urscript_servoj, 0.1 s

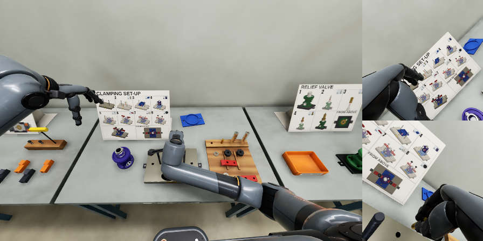R joints 24 22 -63 106 -16 -85 80, 508 6 104, 18 -2 -98, 97 -14 18, 1, tips 17 36 123, 24 51 124, 6 56 125, -13 42 57. L joints 9 78 3 129 71 -74 29, 521 319 345, 0 0 -100, -98 22 0, 96, tips 17 13 122, 29 -106 123, 6 -107 125, -18 -107 121. Torso joints 789. Base. Head -4 47. Camera 130 -4 686, 68 -4 -73, -6 -100 0
servoj([0.4126, 0.3810, -1.1019, 1.8531, -0.2806, -1.4907, 1.3905]) # right
rq_move(252) # right
set_thumb([0.017, 0.036, 0.123]) # right
set_index([0.024, 0.051, 0.124]) # right
set_middle([0.006, 0.056, 0.125]) # right
set_ring([-0.013, 0.042, 0.057]) # right
servoj([0.1603, 1.3664, 0.0606, 2.2470, 1.2374, -1.2966, 0.5048]) # left
rq_move(0) # left
set_thumb([0.017, 0.013, 0.122]) # left
set_index([0.029, -0.106, 0.123]) # left
set_middle([0.006, -0.107, 0.125]) # left
set_ring([-0.018, -0.107, 0.121]) # left
set_torso([0.789])
set_base([0.000, 0.000, 0.0000])
set_head([-0.0639, 0.8191])

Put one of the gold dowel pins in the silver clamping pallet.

servoj([0.4056, 0.3288, -1.1465, 1.7643, -0.3439, -1.4750, 1.4598]) # right
rq_move(254) # right
set_thumb([0.018, 0.046, 0.120]) # right
set_index([0.023, 0.047, 0.122]) # right
set_middle([0.006, 0.048, 0.121]) # right
set_ring([-0.013, 0.041, 0.058]) # right
servoj([0.1644, 1.3667, 0.0562, 2.2496, 1.2356, -1.2970, 0.5094]) # left
set_base([0.000, 0.000, 0.0001])
set_head([-0.0652, 0.8193])
